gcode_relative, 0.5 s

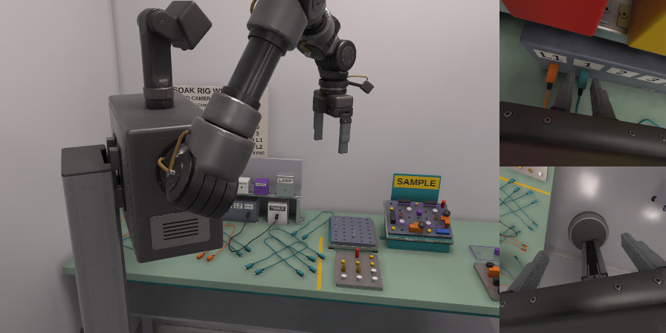R 456 -28 558, 0 0 -100, 0 -100 0, 110. L 225 820 57, 31 54 -78, 87 -50 0, 25. Base. Camera -119 -993 883, 33 88 -33, 94 -35 0

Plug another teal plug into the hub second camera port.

T2 G91 G1 X-5.8 Y-18.9 Z28.3 A-0.5 B0.5 C0.2 S29.8
